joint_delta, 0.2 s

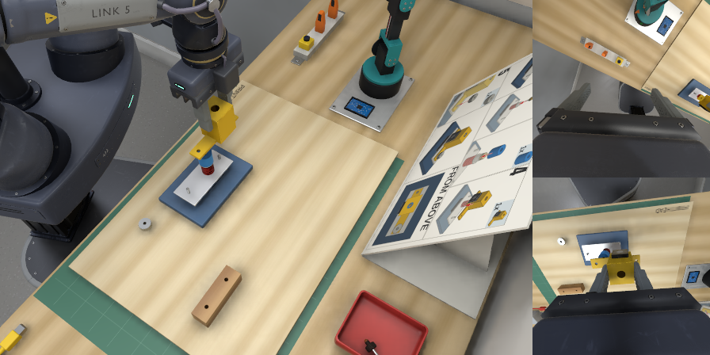R joints -2 28 33 99 -34 72 71, 422 -80 918, 1 0 -100, 39 92 0, 41. L joints -8 25 -2 68 -19 89 7, 512 253 1021, 0 0 -100, 0 -100 0, 110. Torso joints 405. Base. Camera 604 -531 1459, -12 53 -84, 98 19 -2

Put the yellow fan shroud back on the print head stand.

R540455498544515484463490 B500500500
